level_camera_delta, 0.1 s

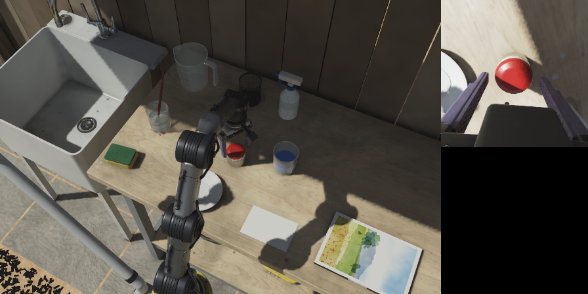R -7 1221 811, 0 100 0, 86 0 51, 78. Camera 1293, -4 83 56, 100 5 0

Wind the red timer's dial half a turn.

R500505500500500500500
